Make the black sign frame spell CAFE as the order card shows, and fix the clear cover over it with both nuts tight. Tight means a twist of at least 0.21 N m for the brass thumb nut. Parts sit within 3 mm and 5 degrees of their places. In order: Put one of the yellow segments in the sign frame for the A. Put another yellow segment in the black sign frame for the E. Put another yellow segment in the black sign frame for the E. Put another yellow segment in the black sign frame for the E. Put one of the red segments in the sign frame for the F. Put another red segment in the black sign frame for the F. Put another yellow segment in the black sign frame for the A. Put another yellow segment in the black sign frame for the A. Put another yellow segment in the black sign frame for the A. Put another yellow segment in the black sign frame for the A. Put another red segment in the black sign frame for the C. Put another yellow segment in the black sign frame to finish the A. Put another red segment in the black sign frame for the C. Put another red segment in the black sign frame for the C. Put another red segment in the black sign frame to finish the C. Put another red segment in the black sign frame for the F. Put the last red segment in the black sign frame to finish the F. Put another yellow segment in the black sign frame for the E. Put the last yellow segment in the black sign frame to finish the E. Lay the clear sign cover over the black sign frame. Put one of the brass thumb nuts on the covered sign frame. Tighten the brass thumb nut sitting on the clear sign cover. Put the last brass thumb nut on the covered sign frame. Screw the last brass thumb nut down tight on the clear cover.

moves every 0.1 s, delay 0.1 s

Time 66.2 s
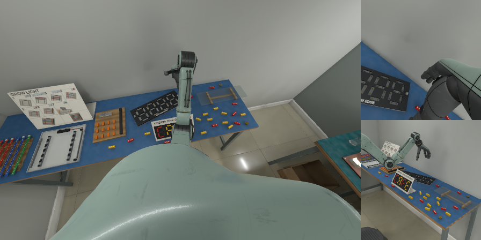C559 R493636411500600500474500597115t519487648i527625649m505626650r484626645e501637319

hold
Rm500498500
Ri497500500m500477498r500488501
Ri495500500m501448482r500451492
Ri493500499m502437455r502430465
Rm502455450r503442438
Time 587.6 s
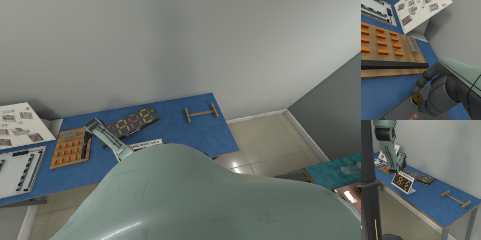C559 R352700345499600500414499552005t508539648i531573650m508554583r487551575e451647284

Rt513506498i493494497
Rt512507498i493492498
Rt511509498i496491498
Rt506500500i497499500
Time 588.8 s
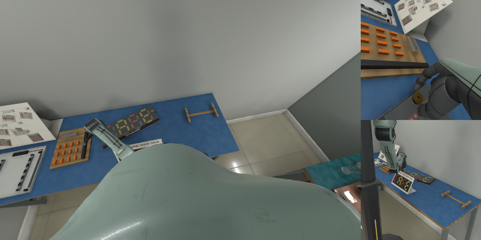C559 R352700345499600500414499552006t502539648i538573650m508554583r487551575e451647284

Rt506509499i496491498
Rt508509499i495491498
Rt508505500i496494499
Rt508504500i495495498
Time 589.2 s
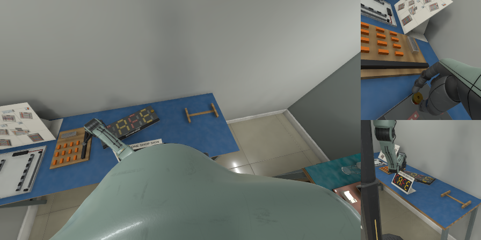C559 R352700345499600500414499552000t504543648i536569650m508554583r487551575e451647284

Rt509503500i494496498
Rt510503499i493496498
Rt512504498i493496497
Rt512505498i493495497
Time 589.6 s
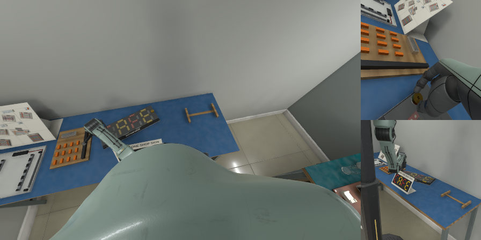C559 R352700345499600500414499552006t510539649i529574650m508554583r487551575e451647284

Rt512507497i494494497
Rt510508498i495492498
Rt509509498
Rt504498500i498501500
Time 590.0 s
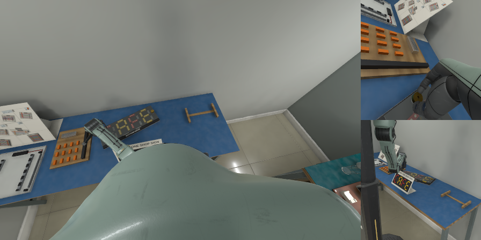C559 R352700345499600500414499552010t518536648i522576650m508554583r487551575e451647284

Rt503496500i499504500
Rt500496500
Rt494498500i506502500
Rt486502500i513498500
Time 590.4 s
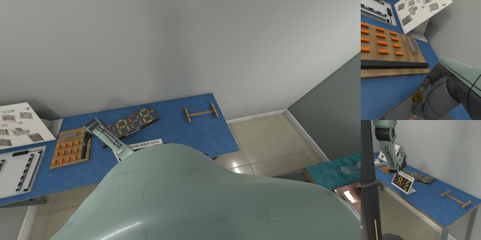C559 R352700345499600500414499552016t521532649i521580650m508554583r487551575e451647284

Rt482507500i516494500
Rt487509499i512491499
Rt495509499i504492499
Rt504509499i498491498
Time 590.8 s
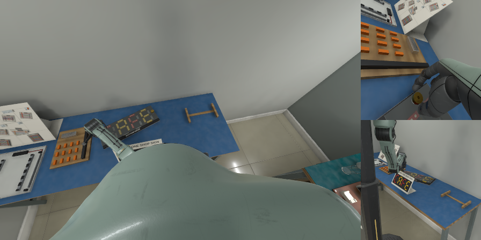C559 R352700345499600500414499552003t502541648i538571650m508554583r487551575e451647284

Rt507509499i494491498
Rt508505500i495494499
Rt508504500
Rt508504500i495495498
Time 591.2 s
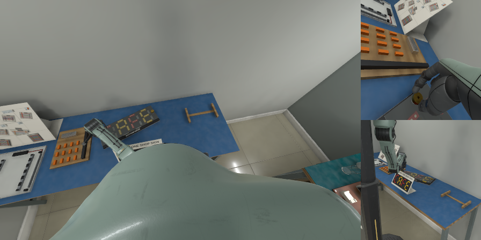C559 R352700345499600500414499552000t505543648i535570650m508554583r487551575e451647284

Rt510504499i494496497
Rt511504498i493496497
Rt513504498i493495497
Rt513506498i493494498
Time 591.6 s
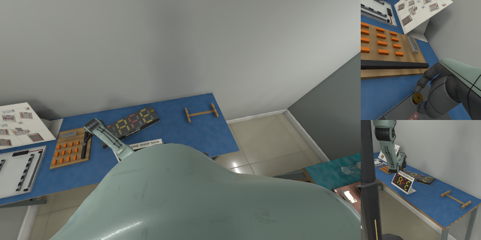C559 R352700345499600500414499552006t509539648i530574650m508554583r487551575e451647284

Rt512507498i493493498
Rt510509498
Rt506500500i498500500
Rt503497500i500503500
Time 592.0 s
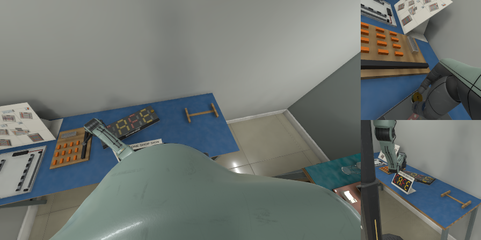C559 R352700345499600500414499552012t520535649i520577650m508554583r487551575e451647284

R500501499t501496500i499504500
Rt497497499i503502499
Rt489500500i510499500
Rt483506500i515495500
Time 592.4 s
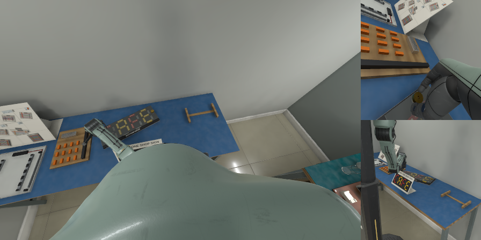C559 R352700345499600500414499552017t519532648i523580650m508554583r487551575e451647284

Rt484509500i515492500
Rt492509499i508491499
Rt501509500i500491499
Rt507510499i495491498
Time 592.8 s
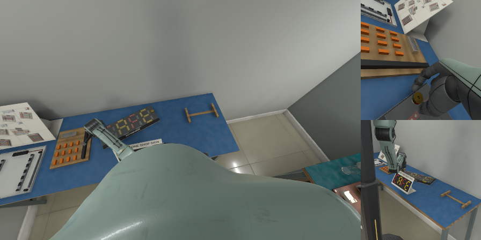C559 R352700345499600500414499552003t502541648i539571650m508554583r487551575e451647283

Rt507509499i494492498
Rt508505500i495495499
Rt508504500
Rt510504499i495496498
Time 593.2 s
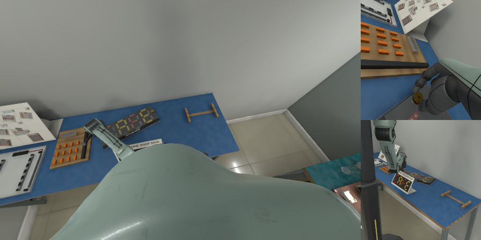C559 R352700345499600500414499552000t505542648i535570650m508554583r487551575e451647284

Rt511504498i494496497
Rt512504498i493496497
Rt512506498i492494497
Rt511507498i493493498
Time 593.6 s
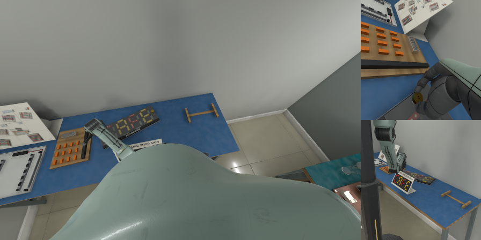C559 R352700345499600500414499552008t513537648i527575650m508554583r487551575e451647283

Rt510508498i495492498
hold
Rt503498500i498502500
Rt502495500i499504500
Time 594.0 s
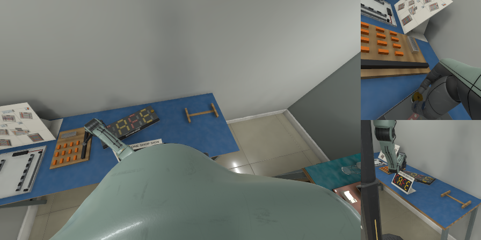C559 R352700345499600500414499552010t520536649i521577650m508554583r487551575e451647283

Rt499496499i500504499
Rt492498499i507502499
Rt485503500i514497500
Rt483508500i516493500
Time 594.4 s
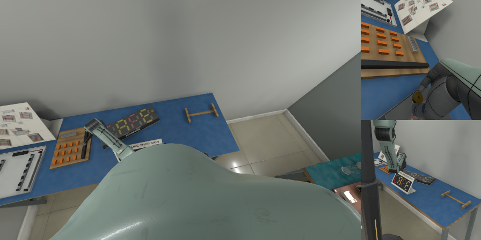C559 R352700345499600500414499552015t513532648i528580650m508554583r487551575e451647283

Rt489509500i511491500
Rt497509499i503492499
Rt504509500i496491499
Rt507509499i494491498
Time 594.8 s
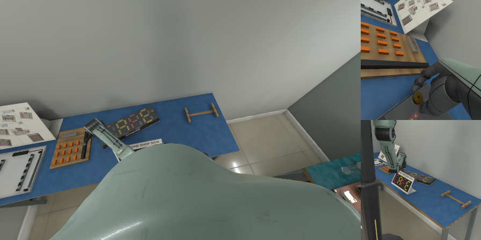C559 R352700345499600500414499552001t503542648i538570649m508554583r487551575e451647284

Rt508505500i495494499
Rt508504500i496495498
Rt509504500i495495498
Rt510504499i494496498
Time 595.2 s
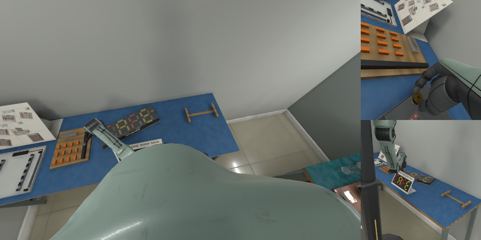C559 R352700345499600500414499552001t506542649i534571650m508554583r487551575e451647284

Rt512504498i493496497
Rt513505498i493495497
Rt513506498i493493497
Rt512508498i495492498
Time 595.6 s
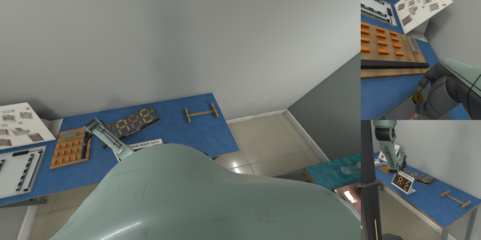C559 R352700345499600500414499552010t514536649i525576650m508554583r487551575e451647283

Ri497491498
Rt505500500i498500500
Rt503496499i499503499
Rt501496499i499503499
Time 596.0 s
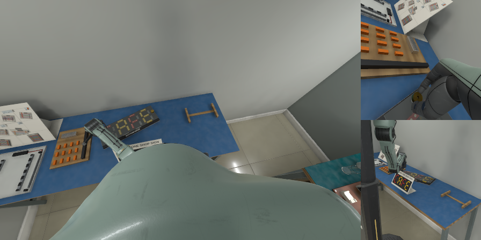C559 R352700345499600500414499552014t521534649i521579650m508554583r487551575e451647283

Rt496498499i504502499
Rt487501500i511498500
Rt483506500i516494500
Rt485509500i514491500
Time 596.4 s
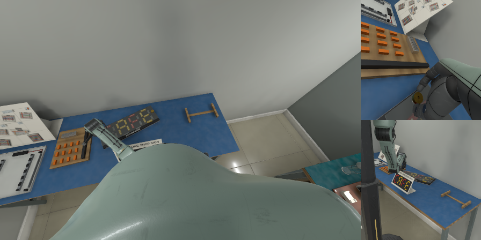C559 R352700345499600500414499552015t512533648i529579650m508554583r487551575e451647283

Rt493509500i506492500
Rt502510500i498491499
Rt507510499i494491498
Rt509506500
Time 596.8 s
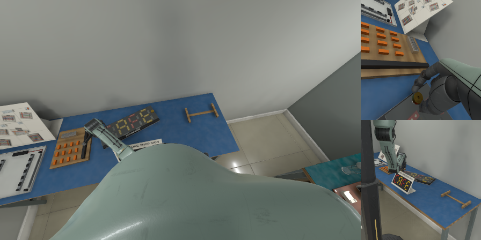C559 R352700345499600500414499552000t503543648i536569650m508554583r487551575e451647284

hold
Rt509504499i496495498
Rt510504499i494496498
Rt511504498i493496497
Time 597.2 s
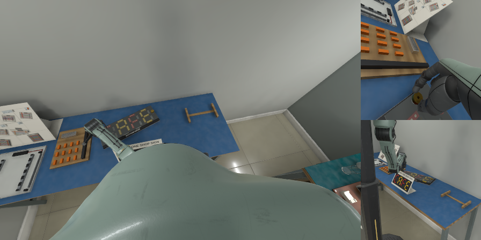C559 R352700345499600500414499552002t506542648i534571650m508554583r487551575e451647283

Rt511505498i492495497
Rt512506498i493494498
Rt511507498i493493498
Rt510508498
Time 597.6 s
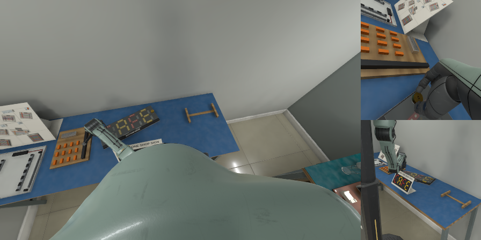C559 R352700345499600500414499552009t515537648i525576650m508554583r487551575e451647283

Rt505499500i497500500
Rt503497500i499503500
Rt502495500i499504500
Rt498497499i501503499
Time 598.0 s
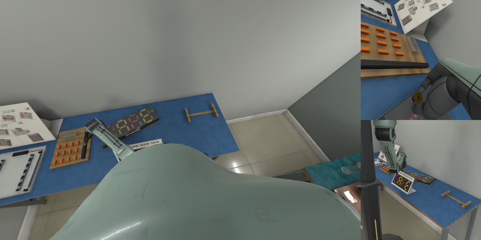C559 R352700345499600500414499552013t521534649i521578650m508554583r487551575e451647284

Rt490499499i508501499
Rt484505500i515496500
Rt483508500i516492500
Rt490509500i509491500
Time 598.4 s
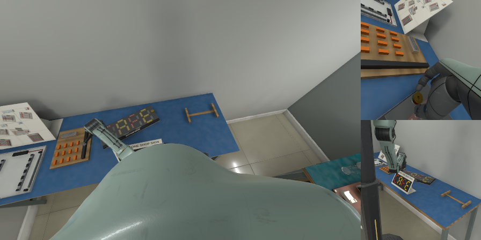C559 R352700345499600500414499552013t508534648i533578650m508554583r487551575e451647283

Rt499509499i501491499
Rt506510499i496491498
Rt508509499i495491498
Rt508505500i496494498
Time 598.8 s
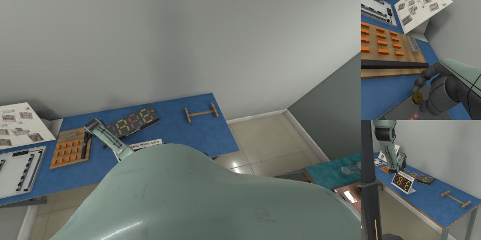C559 R352700345499600500414499552000t504544648i537569649m508554583r487551575e451647283

Rt508504500i495495498
R500501500t509503499i494496498
Rt510503499i493496498
Rt512504499i493496498
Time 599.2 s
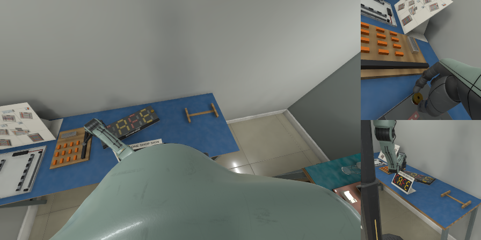C559 R352700345499600500414499552003t506541648i533571650m508554583r487551575e451647284

Rt513505498i493495497
Rt513506498i493494497
Rt512508498
Ri497491498
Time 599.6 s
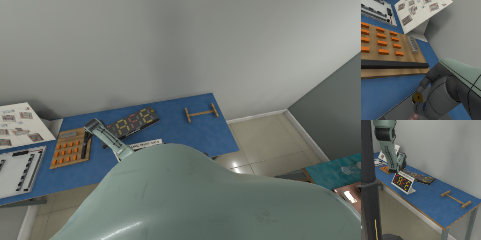C559 R352700345499600500414499552011t517536649i522577650m508554583r487551575e451647284

Rt504499500i498501500
Rt503496500i499503500
Rt500496500i500503500
Rt494498500i506501500
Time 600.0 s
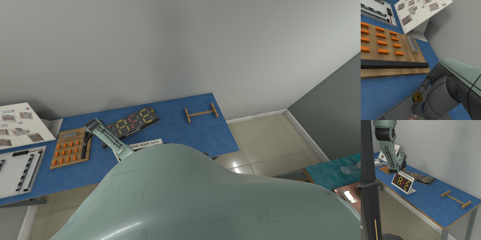C559 R352700345499600500414499552015t521533649i520579650m508554583r487551575e451647284

Rt486502500i512498500
Rt483507500i516493500
Rt487510499i512491499
Rt495510499i504492499
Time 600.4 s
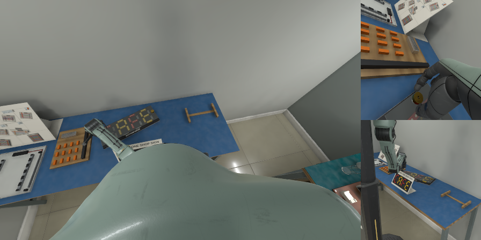C559 R352700345499600500414499552008t503538649i537574650m508554583r487551575e451647283

Rt503509499i497491498
Rt508509499i495491498
Rt509506500i496494499
Ri496495499
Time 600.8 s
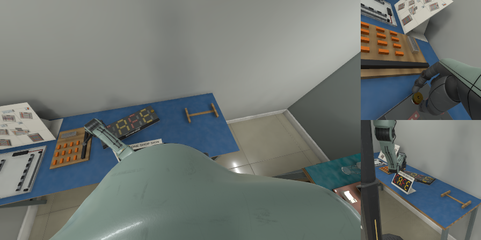C559 R352700345499600500414499552000t504543648i536569650m508554583r487551575e451647284

Rt509504500i495495498
Rt510504499i494495498
Rt511504498i493495497
Rt512505498i492495497
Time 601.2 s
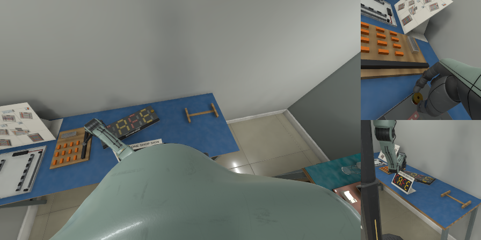C559 R352700345499600500414499552005t508540649i532572651m508554583r487551575e451647284

Rt512506497i493494497
Rt511508498i494493498
Rt509509498
Rt505499500i498501500
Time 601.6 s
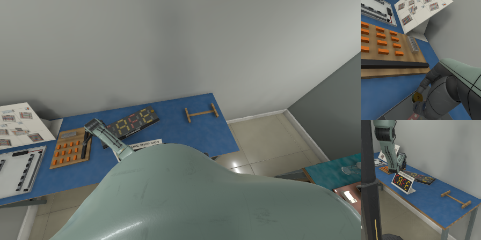C559 R352700345499600500414499552010t519536649i522576650m508554583r487551575e451647283

Rt503497500i499503500
Rt502495500i499504500
Rt496497500i502503500
Rt489500500i510500500
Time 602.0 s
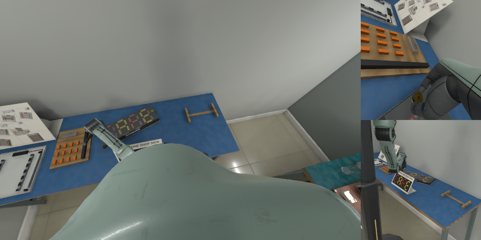C559 R352700345499600500414499552016t521532649i521580650m508554583r487551575e451647284

Rt483506500i515495500
Rt484509499i515492499
Rt492509499i508491499
Rt501509500i500491499
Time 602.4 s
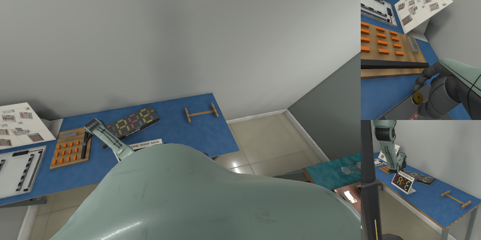C559 R352700345499600500414499552007t503538648i538574650m508554583r487551575e451647283

Rt507509499i495491498
Rt507508499i494492498
Rt508505500i496495499
Rt508504500i495495498
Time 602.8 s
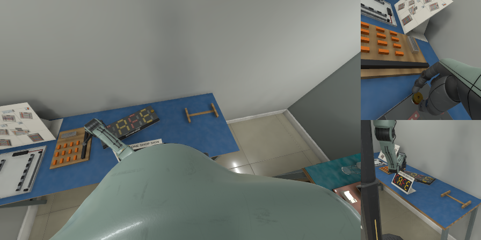C559 R352700345499600500414499552000t504543648i535569650m508554583r487551575e451647284

Rt510503499i495496498
Rt511503499i493496498
Rt512504498i493496497
Rt512505498i492495497
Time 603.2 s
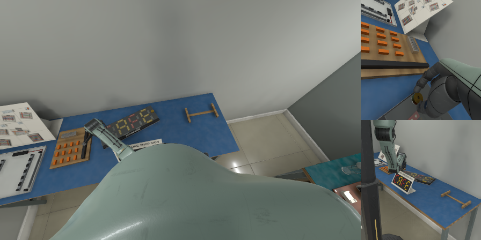C559 R352700345499600500414499552007t510538648i529574650m508554583r487551575e451647284

Rt512507498i493493498
Rt511508498
Ri498491498
Rt504498499i499502499
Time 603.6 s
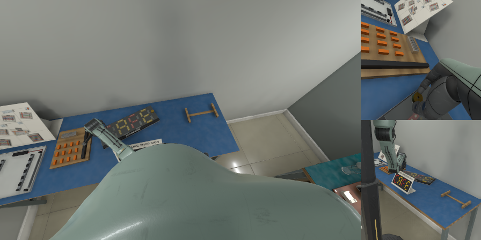C559 R352700345499600500414499552011t519536649i521577651m508554583r487551575e451647284

Rt502495499i499504499
Rt499496500i501504500
Rt492498500i507501500
Rt485504500i514497500
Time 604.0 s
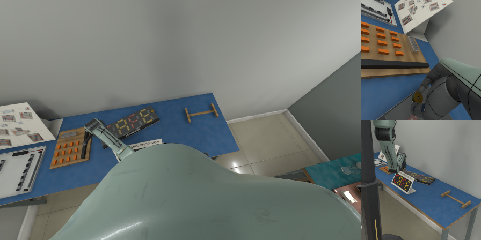C559 R352700345499600500414499552017t519531648i523580650m508554583r487551575e451647284

Rt483508500i516492500
Rt488509500i510491500
Rt497509500i502491499
Rt504510499i496491498
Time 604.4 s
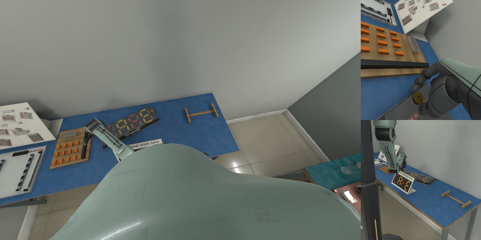C559 R352700345499600500414499552003t502541648i538571650m508554583r487551575e451647283

Rt508509499i495491498
Rt508506500i495494498
Rt508505500
Rt509504499i495495497
Rt511504499i494495498
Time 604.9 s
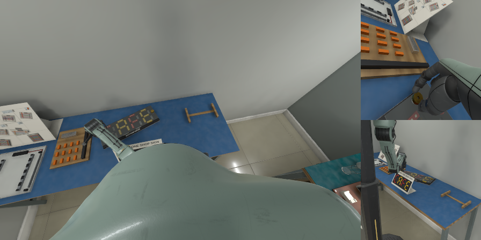C559 R352700345499600500414499552001t505542648i535570650m508554583r487551575e451647284

Rt512504499i492496498
Rt513505498i492495497
Rt513507498i492493497
Rt512508497
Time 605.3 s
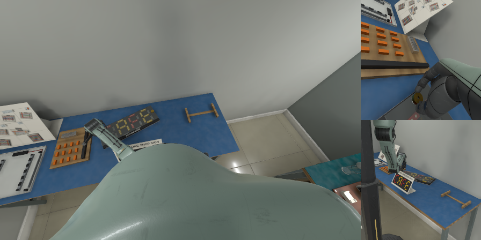C559 R352700345499600500414499552009t511537649i527576650m508554583r487551575e451647284

hold
Rt503499500i498500500
Rt502496500i499504500
Rt501496500i499504500
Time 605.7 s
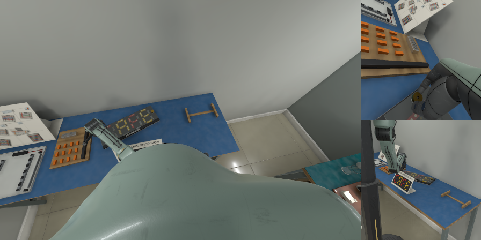C559 R352700345499600500414499552012t520535649i521578650m508554583r487551575e451647283

Rt496498500i504502500
Rt487501500i511499500
Rt483506500i516494500
Rt485509500i514492500
